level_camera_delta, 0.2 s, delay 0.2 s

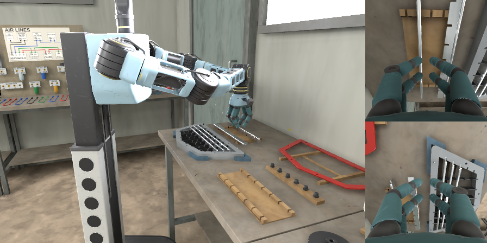R 237 338 1068, 0 100 0, -95 0 -31, 13, tips 19 -15 131, 19 14 131, -19 14 131, -19 -14 131. L 291 390 1274, -1 100 -1, -95 -1 -31, 13, tips 18 14 131, 19 -15 131, -19 -15 131, -19 14 131. Base. Camera 467, -1 29 96, 100 2 0

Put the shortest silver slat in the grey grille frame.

R500500500500500500499t500501500i500499500m500500500r500500500 L514509507501500499501t500501500i500501500m500500500r500500501 B500500500
